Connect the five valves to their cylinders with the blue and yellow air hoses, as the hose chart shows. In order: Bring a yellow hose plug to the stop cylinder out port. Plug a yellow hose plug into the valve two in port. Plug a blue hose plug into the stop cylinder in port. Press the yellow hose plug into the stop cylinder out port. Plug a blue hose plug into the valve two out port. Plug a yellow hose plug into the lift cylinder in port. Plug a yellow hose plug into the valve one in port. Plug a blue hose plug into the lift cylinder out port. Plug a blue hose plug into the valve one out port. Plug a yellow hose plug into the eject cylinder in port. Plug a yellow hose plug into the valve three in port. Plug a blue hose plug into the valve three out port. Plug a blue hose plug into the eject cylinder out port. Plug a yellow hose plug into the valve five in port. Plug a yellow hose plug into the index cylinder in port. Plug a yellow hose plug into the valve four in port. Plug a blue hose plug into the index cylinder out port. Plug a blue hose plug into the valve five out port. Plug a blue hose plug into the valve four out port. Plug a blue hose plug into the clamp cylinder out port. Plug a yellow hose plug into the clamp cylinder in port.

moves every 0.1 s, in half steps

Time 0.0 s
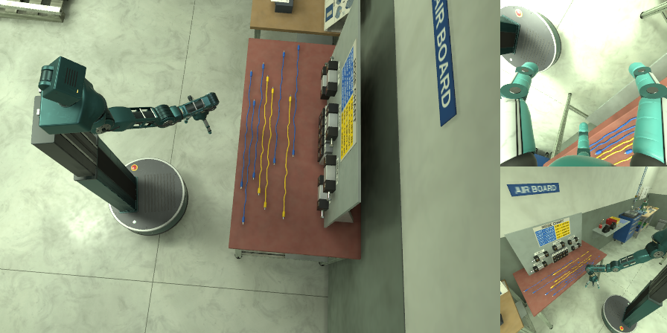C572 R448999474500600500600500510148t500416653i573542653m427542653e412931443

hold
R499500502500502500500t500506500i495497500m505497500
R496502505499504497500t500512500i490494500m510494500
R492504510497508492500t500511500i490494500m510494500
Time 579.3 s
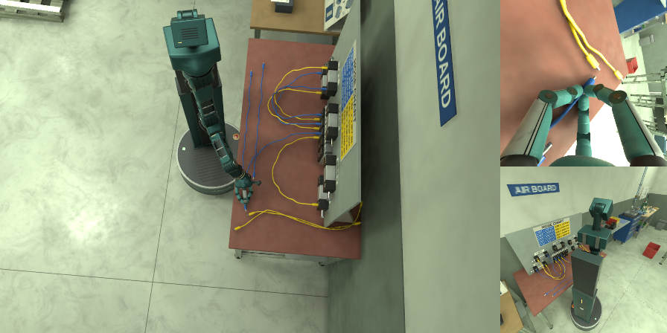C572 R510999365510563423418461457004t500490653i508505652m490506653e462963458

Rt500501500i496498500m506497499
Ri496498500m502499499
R501504498i495497500
Rt500503499i498499499m505497498
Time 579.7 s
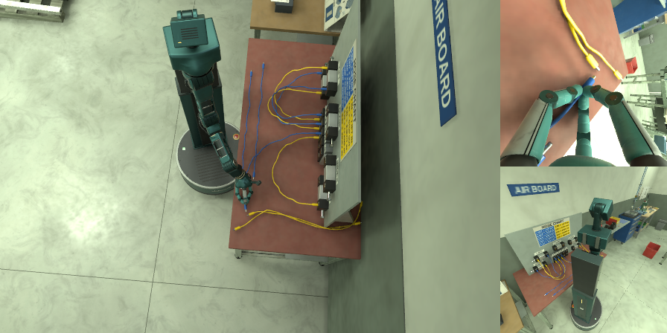C572 R510999365510563423418461457003t500489654i506503653m490506654e462963458

Rt500509496i492496495m511493494
hold
hold
hold
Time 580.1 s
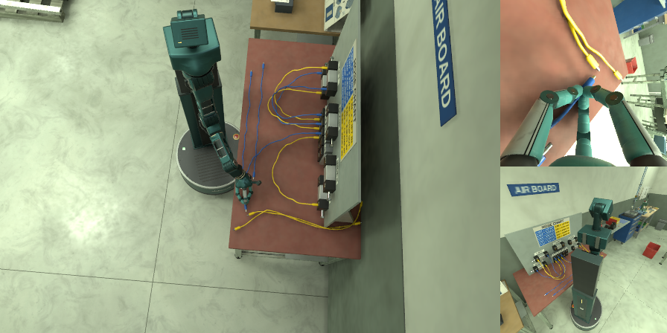C572 R510999365510563423418461457001t500490653i505503653m491505654e462963458

hold
R500500500
R500496500
R501492498
R501488498
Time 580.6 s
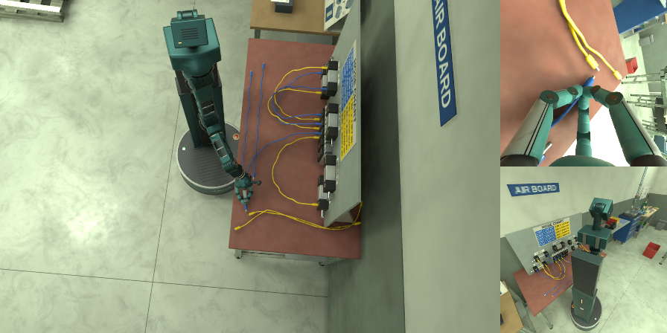C572 R510999365510563423418461457001t500490653i505503652m491505654e462963458

hold
hold
R500498500
hold
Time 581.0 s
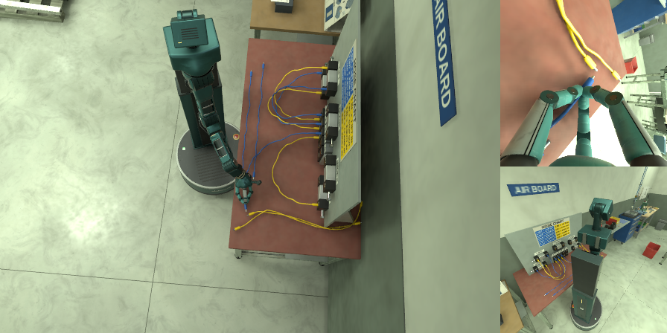C572 R510999365510563423418461457001t500490653i505503652m491505654e462963458

hold
R498492499
R499482497500498500500
R500466496498496499500
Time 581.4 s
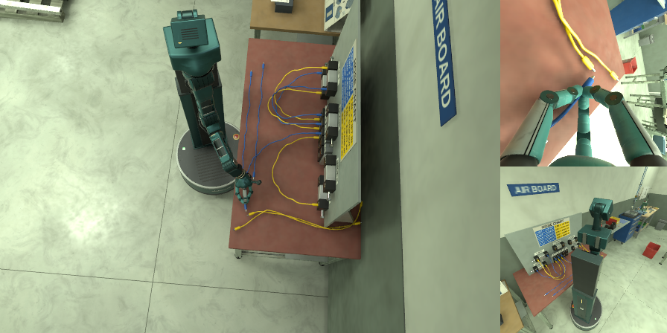C572 R510999365511563423419461457001t500490653i505503652m491505654e462963459

R502450494498496499500
R506438496498494499500
R512432498498492499500
R515432500497488501500
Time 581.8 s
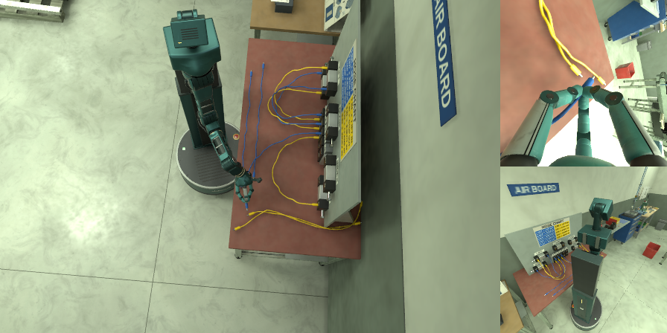C572 R511999364515562423420461454001t500490653i505503652m491505654e461964460

R520434499496488500500
R526438499496486499500
R532442502498482499500
R539444505498478499500
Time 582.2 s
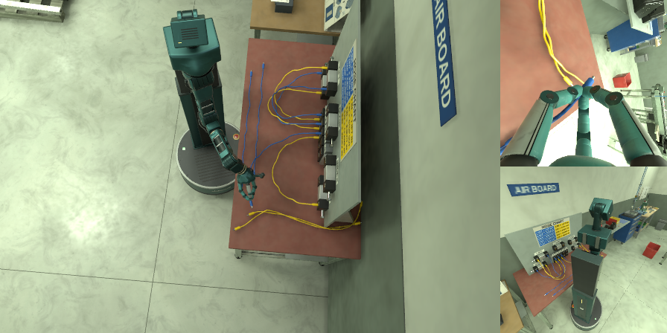C572 R517999364523561424426460446001t500490653i505503652m491505654e462963459

R542446508500476500500
R549448513500474500500
R554450515500472500500
R560452517500470500500
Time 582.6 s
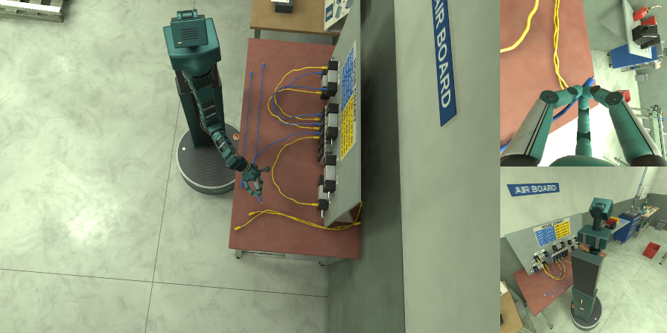C572 R527989367537560429437460433001t500490653i505503652m491505654e465963454

R562456518500468500500
R561462520500468500500
R555468517501470498500
R540478513501478498500
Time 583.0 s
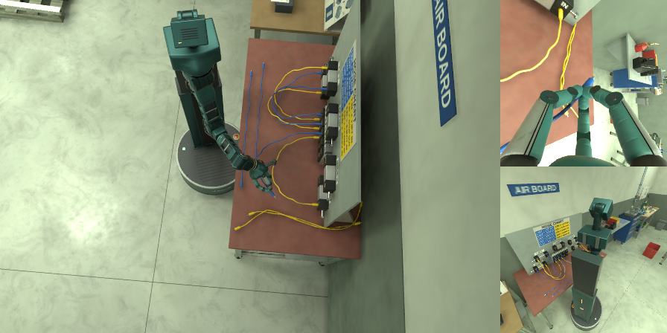C572 R540981372552560439453460421000t500490653i505503652m491505654e470961447

R525486508500486500500
R511494504
R504498501
hold
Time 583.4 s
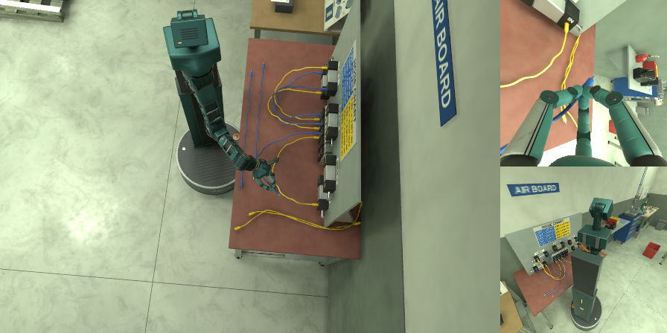C572 R544979373555560442459460418000t500490653i505503652m491505654e472960445

hold
R500504500
R500516500e501514498
R500530500e501532498
R498544499e500544500
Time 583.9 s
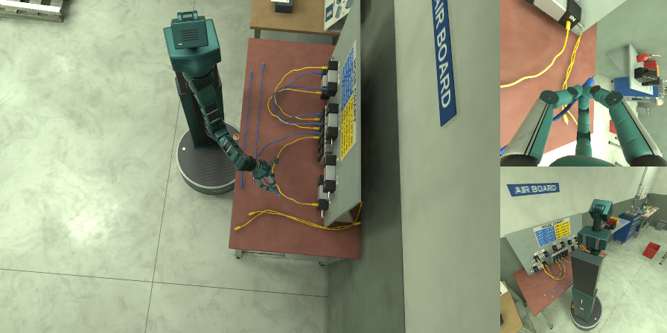C572 R544983373555560442458460418000t500490653i505503652m491505654e471963445

R500552500e499546502
R500552500e499544502
R500546500e500542500
R500540500e501542498
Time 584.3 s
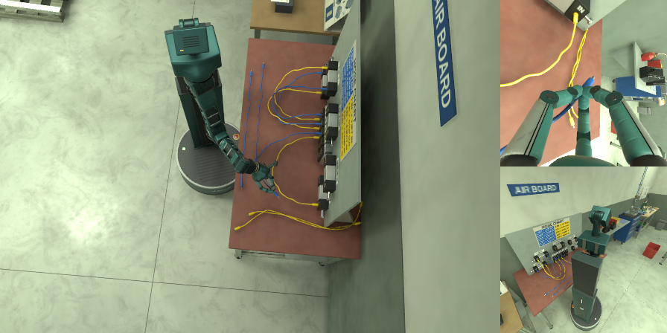C572 R544994373555560442458460418000t500490653i505503652m491505654e471972445

R500542500e501544498
R500542500e501544498
R500540500e501544498
R500528500e501540496
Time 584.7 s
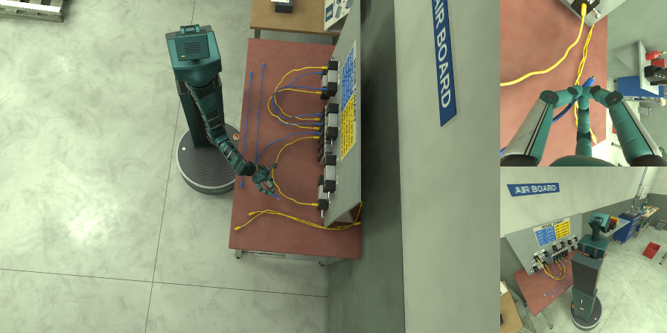C572 R544999373555560442458460418000t500490653i505503652m491505654e471982445

R500514500
hold
hold
hold
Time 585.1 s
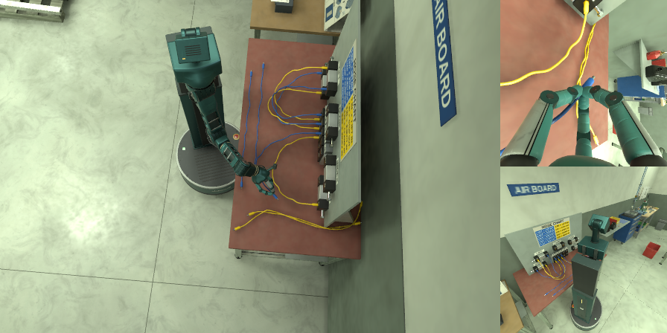C572 R544999373555560442458460418000t500490653i505503652m491505654e472985445

hold
R503502503502496501500
R510504506500492500500
R520504510500488500500
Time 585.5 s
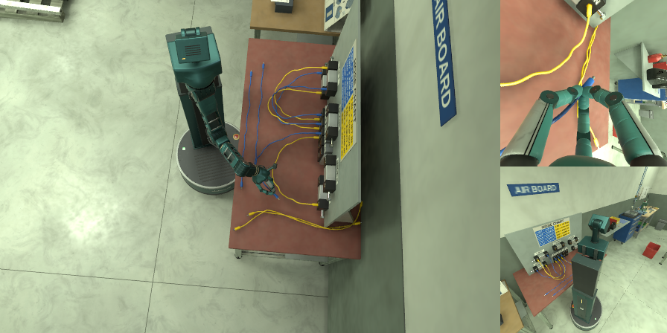C572 R545999374557560444461460417000t500490653i505503652m491505654e472984444

R530504516500482500500
R537504521500476500500
R542506525501472498500
R544506524501472498500
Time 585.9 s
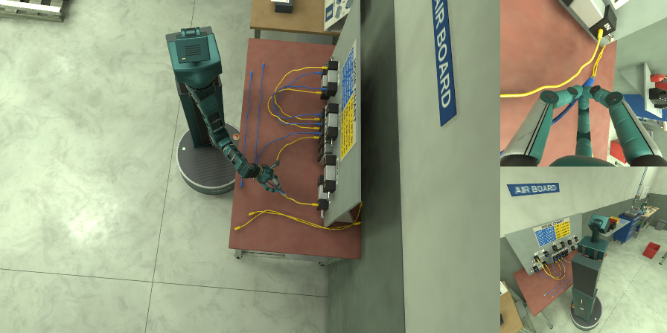C572 R552999378565560454474460412000t500490653i505503652m491505654e475983442

R544508524500472500500
R544506524500470500500
R544506526500470500500
R544506524500472500500
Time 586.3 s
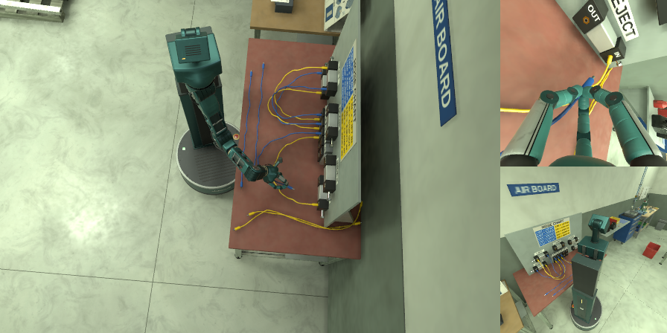C572 R563999384575560470496460408000t500490653i505503652m491505654e480980438

R544506524500472500500
R539504522500474500500
R533504519500478500500
R523502511500484500500
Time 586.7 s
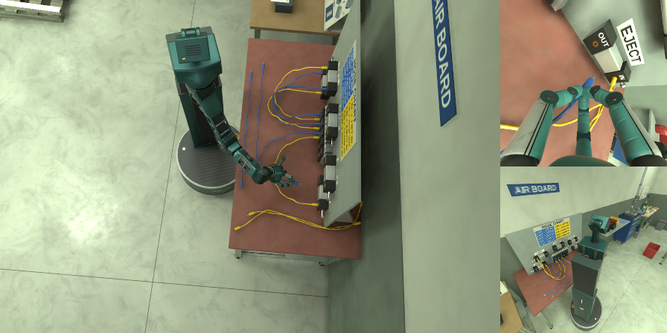C572 R571999389578560482510460409000t500490653i505503652m491505654e485977433

R514500508500490500500
R507500505
hold
hold
hold
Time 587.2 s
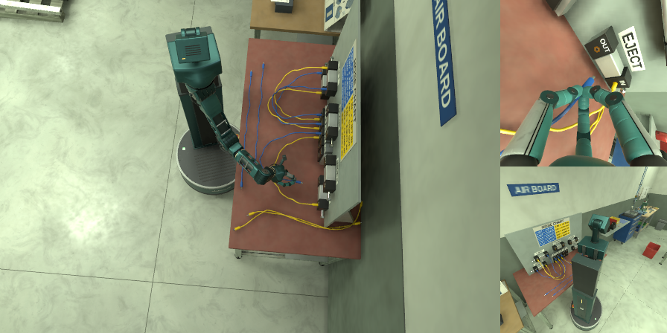C572 R573999390579560486514460409000t500490653i505503652m491505654e487976432

R506500500500498500500
R516500502500494500500
R530500505502490501500
R542504508502488501500
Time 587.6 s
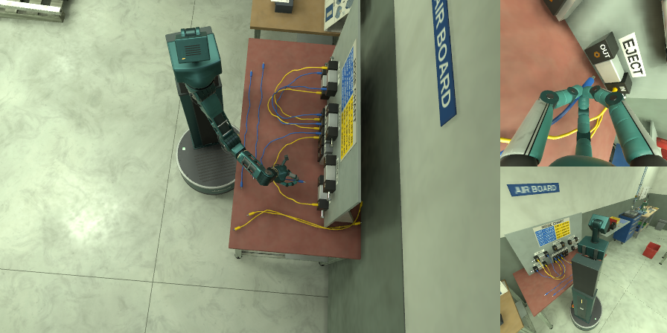C572 R577999391580560490519461410000t500490653i505503652m491505654e490974430

R549504506500488500500
R547506506499488502500
R540508503499492502500
R532512502500496500500
